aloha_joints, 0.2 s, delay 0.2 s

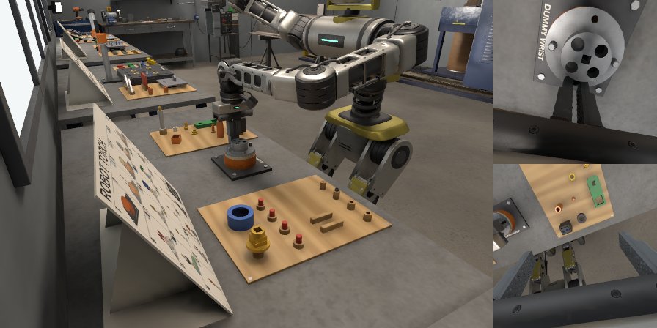R joints 135 60 -102 103 -62 112 -124, 368 -292 1141, 0 0 -100, -17 -99 0, 110. L joints 77 6 -85 85 77 -92 -10, 421 -43 852, 0 0 -100, 100 4 0, 8. Torso joints 367. Base. Camera 814 836 1236, -40 -81 -44, -89 45 -2
[1.343, 0.111, -1.491, 1.483, 1.340, -1.600, -0.175, 0.07, 2.353, 1.044, -1.774, 1.792, -1.075, 1.946, -2.169, 1.00, 0.367, 0.000, 0.000, 0.000]

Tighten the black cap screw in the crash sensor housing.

[1.373, 0.119, -1.527, 1.494, 1.376, -1.571, -0.683, 0.16, 2.353, 1.043, -1.774, 1.791, -1.074, 1.947, -2.169, 1.00, 0.367, 0.000, 0.000, 0.000]
